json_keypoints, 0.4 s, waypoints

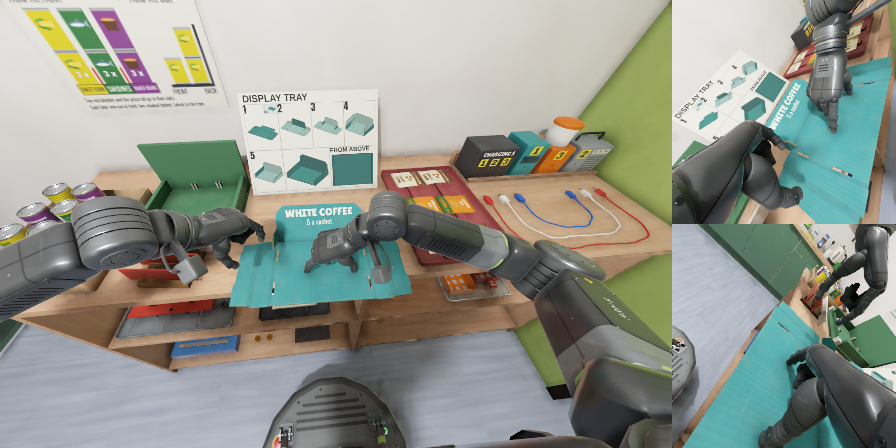R 392 -18 13, 11 0 -99, 6 100 1, 72, tips 15 -13 122, 15 103 124, 6 44 74, -10 40 66, -21 39 60. L 401 155 102, 12 -8 -99, -77 62 -14, 40, tips 15 -9 125, 15 -84 126, 6 -43 74, -10 -40 66, -21 -39 60. Base. Head -5 44. Camera 106 -6 496, 67 -6 -74, -9 -100 1
{"right": {"points": [378.1, -18.0, 132.5, 388.8, -63.7, 12.8, 394.7, 28.1, 13.6], "thumb": [14.8, -13.3, 121.6], "index": [15.1, 103.5, 124.0], "middle": [6.3, 43.8, 74.2], "ring": [-10.0, 40.4, 66.2], "little": [-20.8, 39.3, 59.8]}, "left": {"points": [386.5, 164.5, 221.3, 377.6, 173.7, 98.3, 423.7, 136.7, 106.7], "thumb": [15.2, -9.1, 124.5], "index": [15.4, -84.5, 125.8], "middle": [6.5, -43.2, 74.4], "ring": [-9.9, -40.4, 66.2], "little": [-21.4, -39.1, 59.5]}, "base": [0.0, 0.0, 0.000], "head": [-0.086, 0.767]}

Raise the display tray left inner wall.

{"right": {"points": [377.8, -18.5, 123.2, 387.9, -57.6, 3.8, 392.8, 19.2, 3.9], "thumb": [15.8, -7.8, 122.7], "index": [16.3, 91.0, 126.9], "middle": [6.3, 43.8, 74.3], "ring": [-10.1, 40.4, 65.5], "little": [-20.9, 39.2, 58.9]}, "left": {"points": [352.0, 192.6, 209.4, 363.5, 191.8, 86.3, 399.3, 147.5, 104.5], "thumb": [14.9, -9.6, 124.5], "middle": [6.5, -43.2, 74.2], "ring": [-9.9, -40.6, 66.1], "little": [-21.2, -39.1, 59.6]}, "base": [0.1, 0.0, 0.000]}
